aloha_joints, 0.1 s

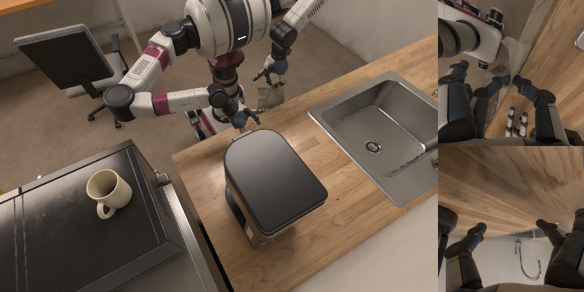R joints 90 58 87 133 -119 -52 -54, 491 -107 975, 44 48 -76, -74 67 0, 89, tips 0 -54 145, 23 102 129, 0 53 146, -23 100 131. L joints 144 19 54 133 121 52 106, 338 74 1017, 0 1 -100, 95 32 0, 0, tips 0 11 145, 23 -78 145, 0 -6 147, -23 -83 143. Torso joints 212. Camera 886 -437 1723, -47 20 -86, 46 88 -5
[2.517, 0.333, 0.947, 2.320, 2.114, 0.909, 1.853, 0.00, 0.000, 0.011, 0.145, 0.023, -0.078, 0.145, 0.000, -0.006, 0.147, -0.023, -0.083, 0.143, 1.577, 1.010, 1.515, 2.319, -2.079, -0.906, -0.944, 0.71, 0.000, -0.054, 0.145, 0.023, 0.102, 0.129, 0.000, 0.053, 0.146, -0.023, 0.100, 0.131, 0.212]

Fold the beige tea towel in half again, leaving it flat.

[2.446, 0.341, 0.912, 2.268, 2.099, 0.898, 1.802, 0.00, 0.000, -0.005, 0.137, 0.023, -0.078, 0.145, 0.000, 0.019, 0.133, -0.023, -0.088, 0.140, 1.576, 1.010, 1.515, 2.319, -2.080, -0.905, -0.944, 0.71, 0.000, -0.054, 0.145, 0.023, 0.101, 0.130, 0.000, 0.053, 0.146, -0.023, 0.104, 0.128, 0.212]
